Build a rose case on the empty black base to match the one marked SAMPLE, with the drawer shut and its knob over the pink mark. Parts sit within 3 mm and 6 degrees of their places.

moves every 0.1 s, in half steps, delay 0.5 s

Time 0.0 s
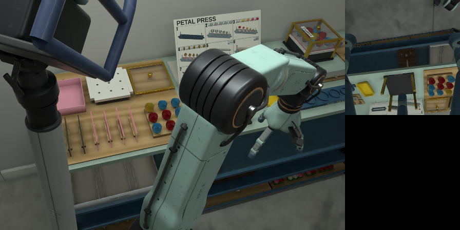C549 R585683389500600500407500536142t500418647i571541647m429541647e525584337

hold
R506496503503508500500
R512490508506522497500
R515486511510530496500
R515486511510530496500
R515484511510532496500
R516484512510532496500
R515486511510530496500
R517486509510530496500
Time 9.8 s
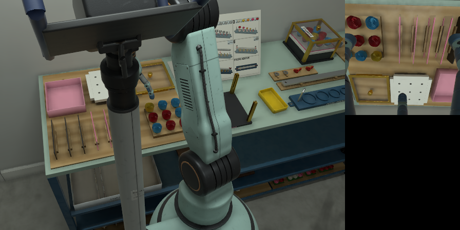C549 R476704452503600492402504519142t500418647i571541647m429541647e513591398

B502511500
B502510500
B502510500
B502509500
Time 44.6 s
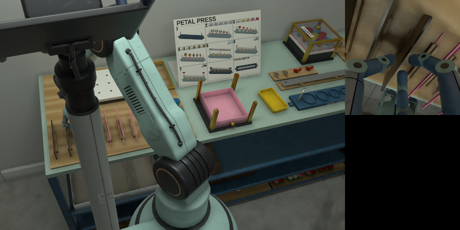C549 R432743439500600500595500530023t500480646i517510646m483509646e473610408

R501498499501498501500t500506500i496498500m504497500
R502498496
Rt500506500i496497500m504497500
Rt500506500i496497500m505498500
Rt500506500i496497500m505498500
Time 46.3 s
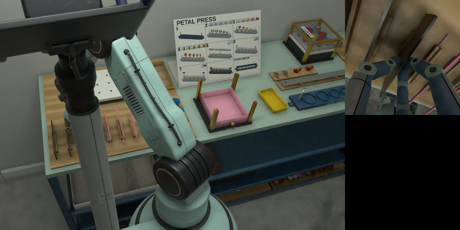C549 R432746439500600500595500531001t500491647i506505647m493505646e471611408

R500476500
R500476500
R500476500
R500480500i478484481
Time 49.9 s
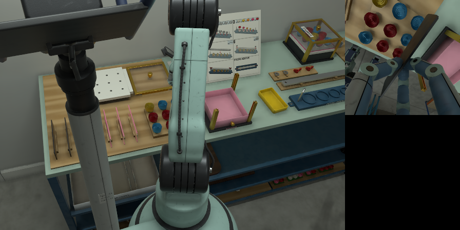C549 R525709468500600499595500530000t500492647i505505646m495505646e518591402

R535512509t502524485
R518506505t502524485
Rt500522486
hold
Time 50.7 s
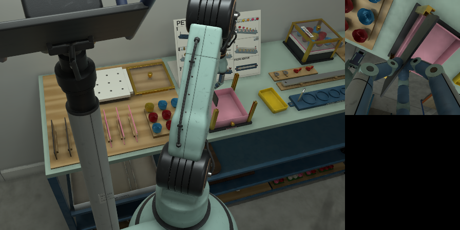C549 R553713476500600499595500530000t500492647i505505646m495505646e529597411

R498510504498500504500
R499506501
hold
hold
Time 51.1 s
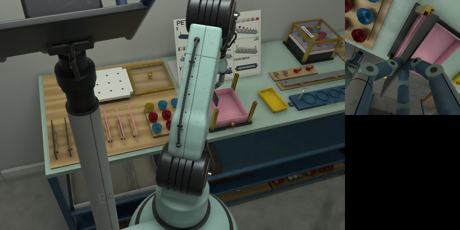C549 R552714476500600499595500530000t500492647i505505646m495505646e529597412

R500502500
R500506500
R500508500
R499508501
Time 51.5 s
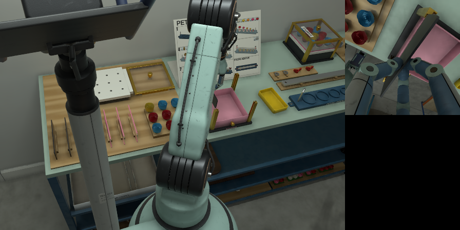C549 R552715476498600499595502531000t500492647i505505646m495505646e530598413

R499508501
R500508500501500501500
R500510500
R500510503
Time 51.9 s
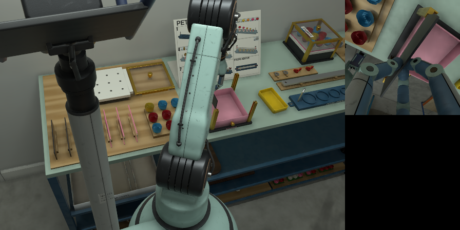C549 R552716476498600499595502531000t500492647i505505646m495505646e530599413

R500508503m524484480
R499498501
hold
hold
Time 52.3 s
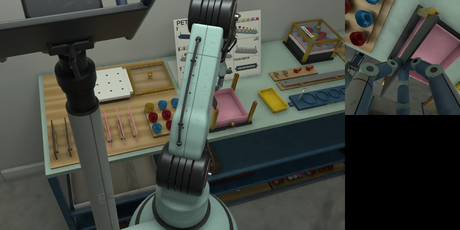C549 R552718476497600499595503531000t500492647i505505646m495505646e531599414

hold
hold
hold
hold
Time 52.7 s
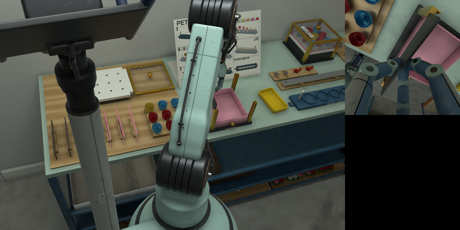C549 R552718476497600499595503531000t500492647i505505646m495505646e531600414

R500502500
R501502499499500501500
R501502499496500501500
R500504500494500500500
R499504501496500498500
R499502501496500498500
R500502503496500498500
R500504503496500498500
R500504503
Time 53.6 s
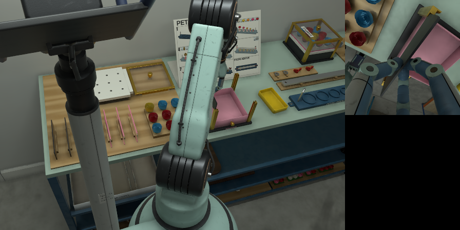C549 R552718476497600498595504530000t500492647i505505646m495505646e531600415

R499504501
R500506500
R500506500
R500506500497500500500
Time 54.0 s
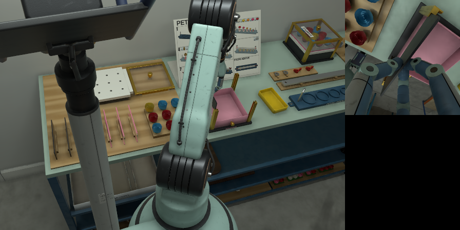C549 R552719476498600495595504530000t500492647i505505646m495505646e531601416

R500504500
R500506500
R499506499
R499506499
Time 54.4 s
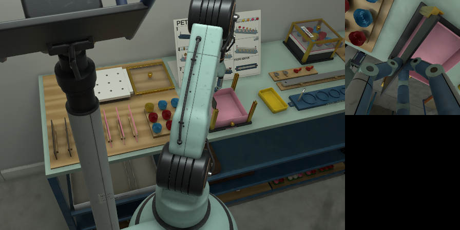C549 R552720477498600494595503530000t500492647i505505646m495505646e531602417

R500504500
hold
hold
hold
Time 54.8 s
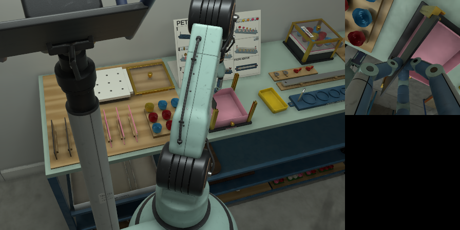C549 R552721477499600492595504530000t500492647i505505646m495505646e531603418

R500504500
R500508500504500502500
R500510500507500502500
R500508500507500502500
R500510500
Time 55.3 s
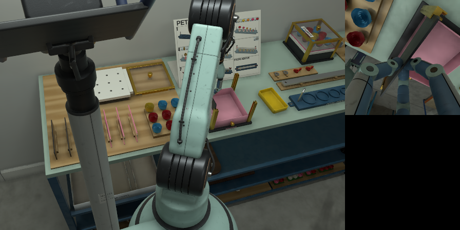C549 R552722477499600492595504530000t500492647i505505646m495505646e531603419

R501512501
R501514501
R500512500
R500512500
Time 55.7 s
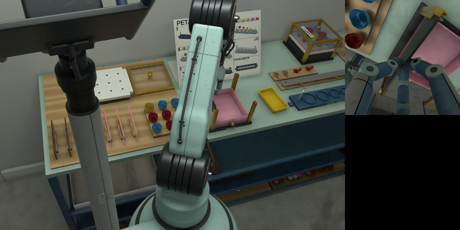C549 R552724476498600496595504530000t500492647i505505646m495505646e531603419

R500512500
R500512500
R500510500
R500510500
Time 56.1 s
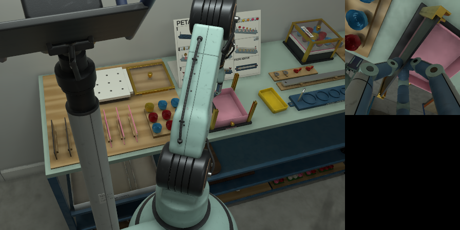C549 R552727476497600497595504530000t500492647i505505646m495505646e532604420

R500512500
R500512500
R500512500
R500512500
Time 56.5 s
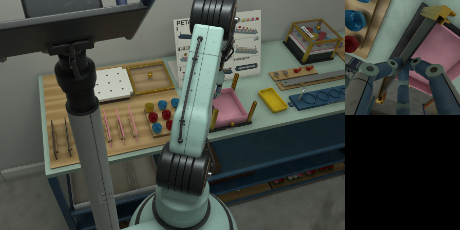C549 R552729476497600497595504530000t500492647i505505646m495505646e532605421

R500510500
R500510500
R500512500
R500512500
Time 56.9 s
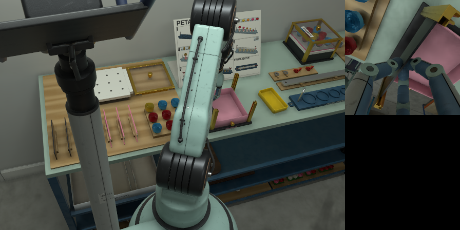C549 R552732476497600497595504530000t500492647i505505646m495505646e533607422

R500510500
R500510500
R500512500501500501500
R500512500
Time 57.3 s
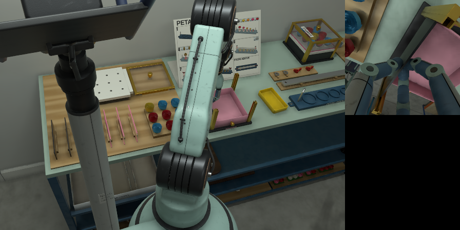C549 R552734476497600497595504530000t500492647i505505646m495505646e533608423

R500510500
R500510500
R500510500
R500512500
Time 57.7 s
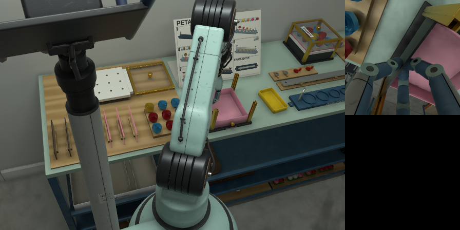C549 R552737476497600497595504530000t500492647i505505646m495505646e533609424

R500512500
R500510500
hold
hold
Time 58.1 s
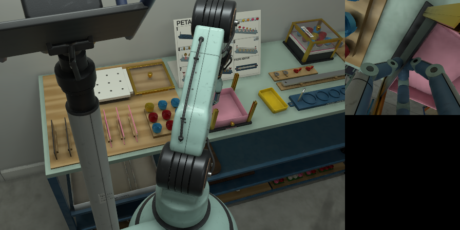C549 R552739476497600497595504531000t500492647i505505646m495505646e534610425

R500504500
R500506500t500517490i482488486m518488486
Rt500506497i494496496m507496496
Rt500499500i501501500m499501500
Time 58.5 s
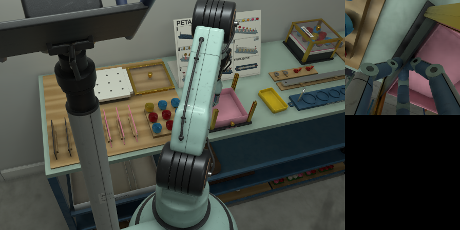C549 R552741476497600497595504530000t500492647i505505646m495505646e534611427

Rt500497500i503502500m497502500
Rt500497499i503502500
hold
Rt500495500i507504501m494503501
Rt500494500i510504502m491504502
Ri511505502m489504502
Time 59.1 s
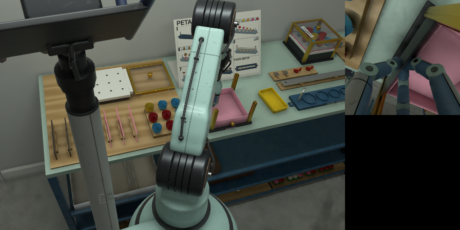C549 R552741476497600497595504530001t500491647i506505646m494505646e534612427

Ri511504503m489504503
Rt500498500i512505503m488505503
Ri511505503m489506503
R500502500i510506503m490506503
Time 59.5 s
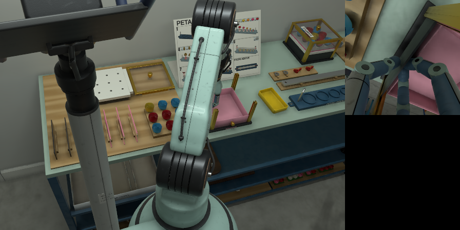C549 R552742476497600497595504530005t500487646i507506645m493506645e534612427

R501494501t500499500i509506503m491506503
R501482501t500498500i508507503m492507503
R501466501t500499500
R501452501t500499500i498500500m503500500
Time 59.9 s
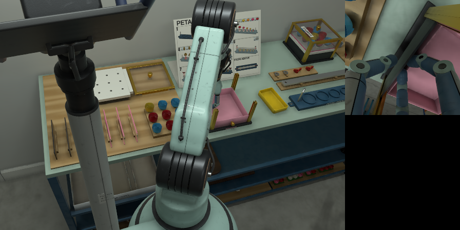C549 R552741476497600497595504531019t500482646i515507645m485507645e534612427

R501440501501500499500i494497499m506497499
R501436501502500496500
R500438500502500496500m504498499
R497446500503502497500t500499500m502499499
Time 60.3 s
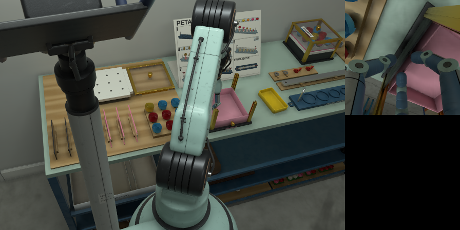C549 R552740477497600497595504531032t500480646i523512647m477512648e534611426

R497458500503502497500
R499470499
R500486500
hold
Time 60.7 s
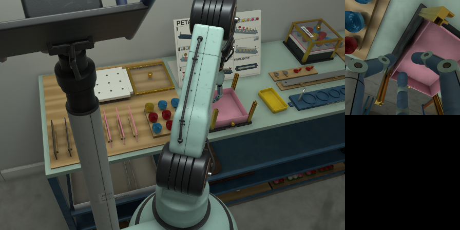C549 R552726477498600499595502531028t500480646i520512647m480512647e531602418

hold
hold
R486498494
R471498489
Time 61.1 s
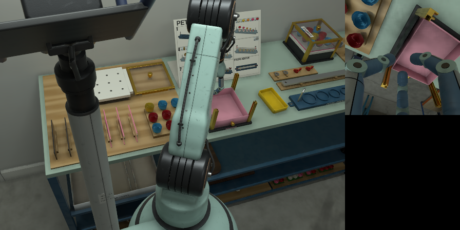C549 R552718477500600500595500530027t500479646i519511647m482511647e530599414

R451498485
R436498480
R420498475
R411498473500498500500
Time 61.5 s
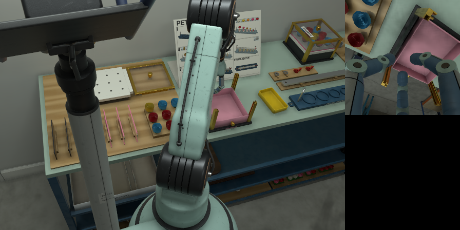C549 R552717477500600500595500530027t500479646i519511647m482511647e530599414

R405500473
R401502474500500500500
R405504473
R405504473
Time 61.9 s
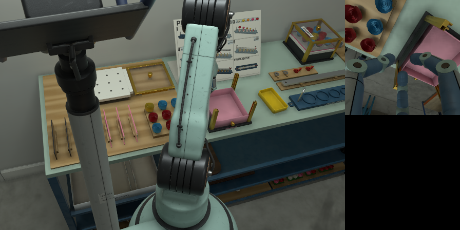C549 R542717473500600500596500530027t500479646i519511647m482511647e525596411

R404504472
R403504474
R402506473
R406508474
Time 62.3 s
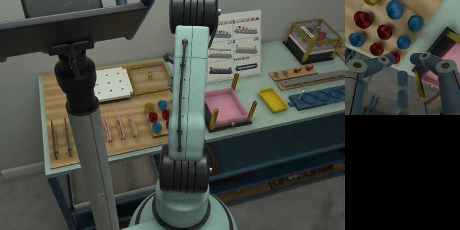C549 R522717467501600500595499530027t500479646i519511647m482511647e517593406

R406508474
R408510476
R406510474
R408512473
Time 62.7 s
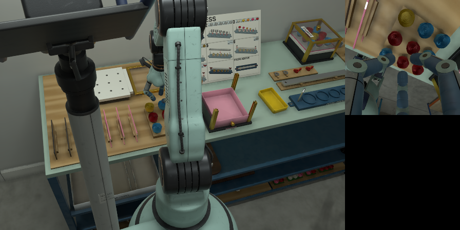C549 R498718460501600500595499530027t500479646i519511647m482511647e508592402

R409514472
R408516470
R406516472
R406516472
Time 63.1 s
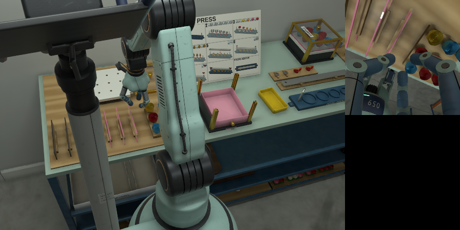C549 R481720455501600500595499530027t500479646i519511647m482511647e503592401

R406518472
R409520475
R410528476
R415536478
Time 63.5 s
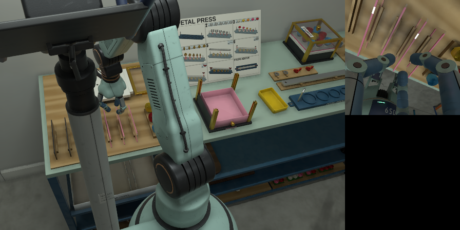C549 R460723449501600500595499530027t500479646i519511647m482511647e494595402

R424540480
R440540482
R457534485
R472524487
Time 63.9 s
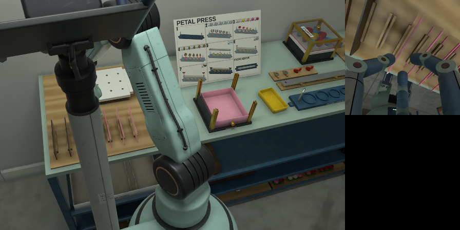C549 R438727442501600500595499530027t500479646i519511647m482511647e480602403

R486514494
hold
hold
hold
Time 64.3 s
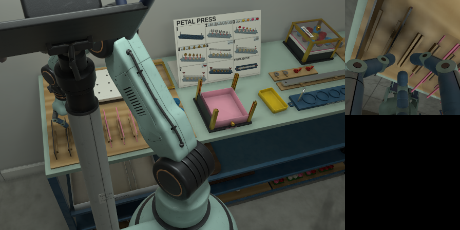C549 R423736437501600500595499530027t500479646i519511647m482511647e470609404

R500510497t500501500i498499499m501499500
R500518497
R499522499i499499500
R500524500
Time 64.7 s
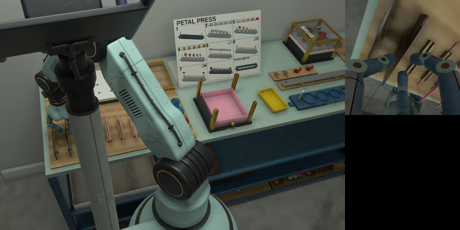C549 R420738436501600500595499530027t500479646i519511647m482511647e468611404

R500524500t500501500
R499522499
R499514499
hold
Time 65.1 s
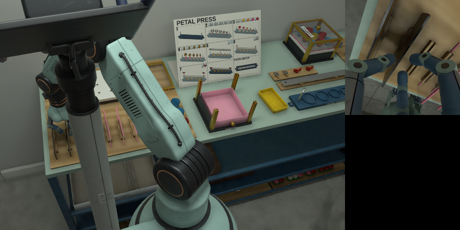C549 R420740435500600500595499530025t500479646i518510646m482510647e467612405

hold
Rt500505500i495497500m504498500
hold
Rt500505500i495497500m504497500
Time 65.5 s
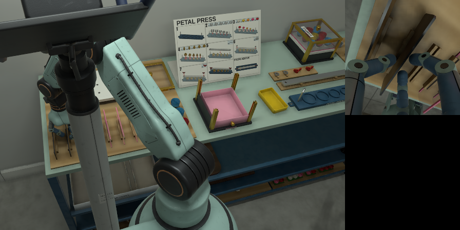C549 R420745435500600500595500530024t500480646i518510647m483510647e465615406

Rt500505500i495497500m504497500
Rt500505500i495497500m504497500
Rt500505500i495497499m505498500
Rt500503500i494497499m505498500
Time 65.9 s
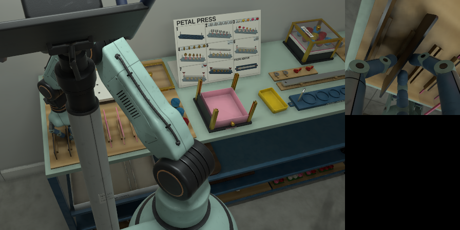C549 R420746435500600500595500530020t500483646i516509647m484509647e465615406

Rt500499500m501500500
Ri495496499
Rt500509495i490493493m510493493
Rt500519490i482489486m520488486
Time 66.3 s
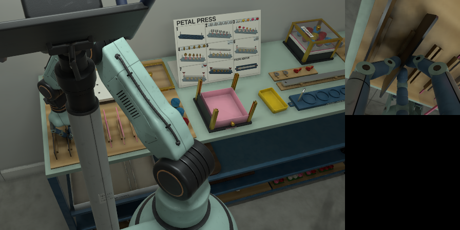C549 R420746435500600500595500530007t500489647i510506647m489506647e465615406

Rt500524486i477486480m526485480
Rt500522487i477486480
hold
hold
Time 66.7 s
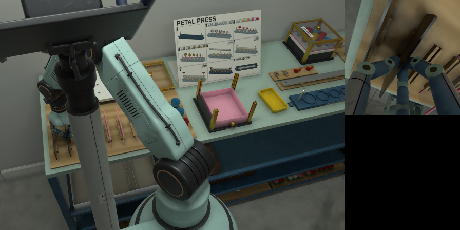C549 R420746435500600500595500530004t500488647i506504647m491506647e465615406

hold
hold
hold
R500492500
R499484501
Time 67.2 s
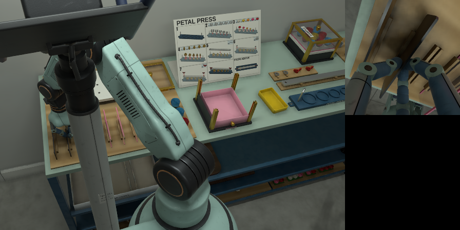C549 R420746435500600500595500530000t500491646i504504646m494504645e465615406

R500480500
R500480500
R500482500
R500482500
R506476500
R510466502
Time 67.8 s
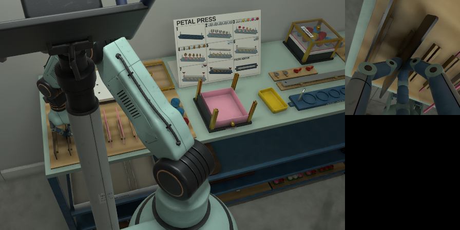C549 R420744435500600500595500530000t500491646i504504646m494504645e466614406

R517450504
R525438507
R545438516
R564442523
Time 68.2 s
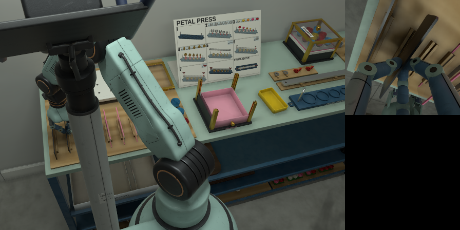C549 R420740435500600500595500530000t500491646i504504646m494504645e467612404

R577452525
R584462521
R588472522
R592478527
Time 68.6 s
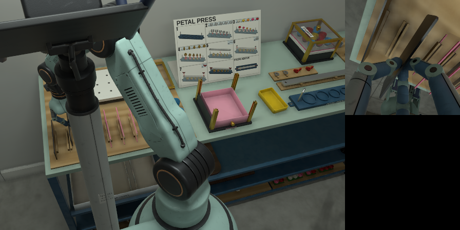C549 R426727437500600500595500530000t500491646i504504646m494504645e476603401

R592480530
R595482530
R594484528
R592484530
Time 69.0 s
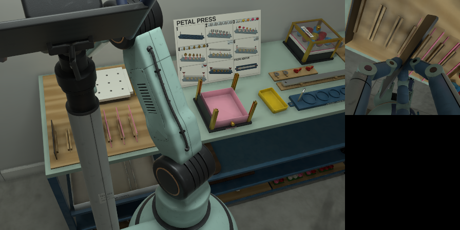C549 R442719442500600500595500530000t500491646i504504646m494504645e486597399

R592488527
R594490528
R594490528
R594490528
